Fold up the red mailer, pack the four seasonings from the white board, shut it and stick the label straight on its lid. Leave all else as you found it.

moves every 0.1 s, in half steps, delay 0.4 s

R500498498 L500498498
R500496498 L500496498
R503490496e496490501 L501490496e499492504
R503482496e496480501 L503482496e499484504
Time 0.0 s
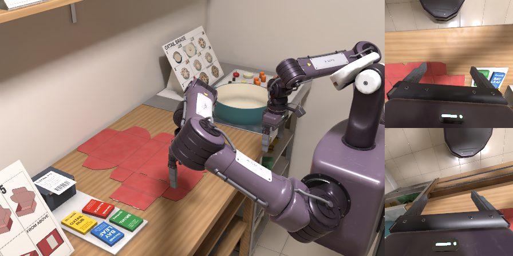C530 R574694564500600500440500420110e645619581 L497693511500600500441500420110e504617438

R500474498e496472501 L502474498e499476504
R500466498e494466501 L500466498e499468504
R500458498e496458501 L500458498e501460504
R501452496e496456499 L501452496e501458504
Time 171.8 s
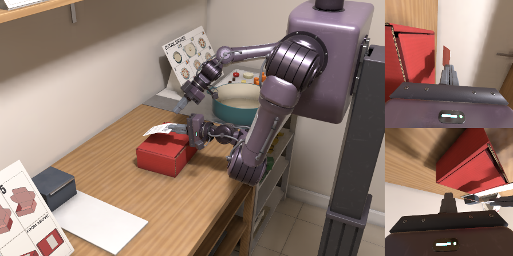C530 R485690616434571474537499407000e605627635 L484688583410514541488401506000e542660483

hold
R497498491 L503500496
R479506468 L505516497499500496500
R455512440 L505534495497500491500
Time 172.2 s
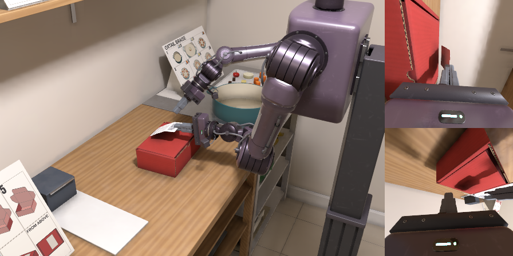C530 R485690617434571474537499407000e605627635 L486690588409514540488401506000e545659490

R446516426 L508540491496500489500
R446520424 L510538488494500487500
R457536428502502500500 L510522491496500489500
R470548438
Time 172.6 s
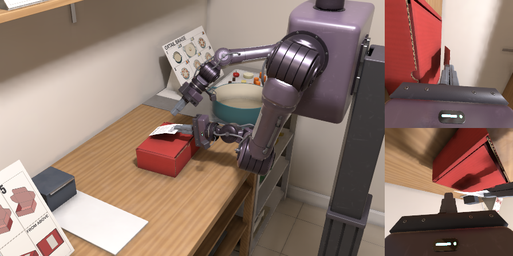C530 R480692610434570473537499407000e600630632 L487694588410517540485401507000e546659490

R486542463
R498524488
R502510498
R504506499 L502498498500500500514
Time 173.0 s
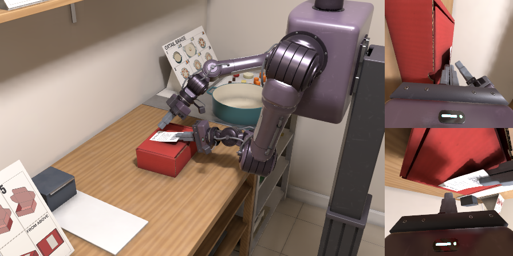C530 R471698595434571474536500407000e591635626 L488700586411524539478403509000e547659489

L500494498500500500510
L500492498
hold
L505496495
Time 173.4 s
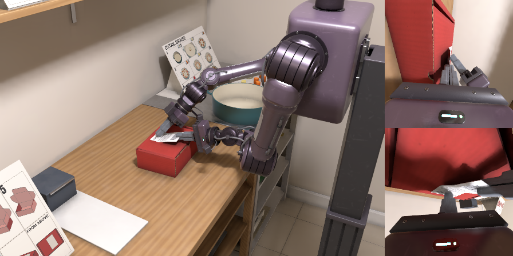C530 R469702593434570474536500407000e589638623 L488700586411524539478403510000e547659489

L525492484
L543488471500500500540
L541484448498500498500e523512445
L529476426497500493500e534512419
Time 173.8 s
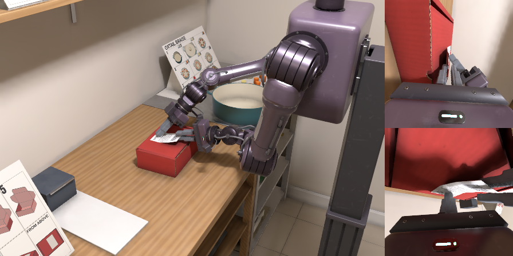C530 R469702593433570474536500407000e589638623 L489699586411525539478403510011e547660489

L513470413497500491500e524506409
L499468411495500491500e520498408
L495468410495500491500e511492411
L497468408496498489500
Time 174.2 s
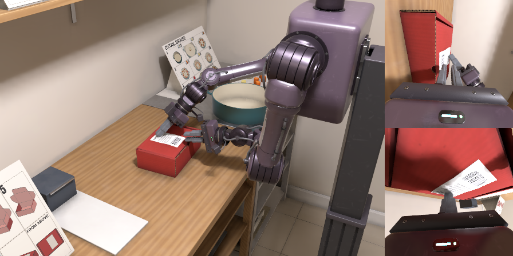C530 R469702593433570474536500407000e589638623 L497695576412528539475404511026e553662477

L497470408496498489500
L498472416495500491500e497476422
L498482449e504484452
L499492482
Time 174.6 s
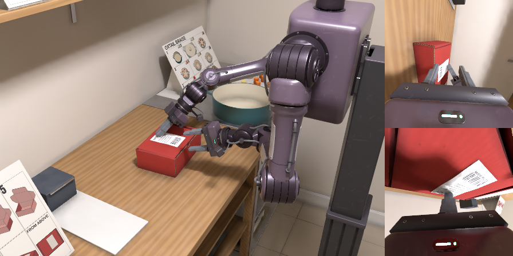C530 R469702593433570475536500407000e589638623 L497689558414535538468406514051e556661461

hold
L502500502
R504504499
R509494497
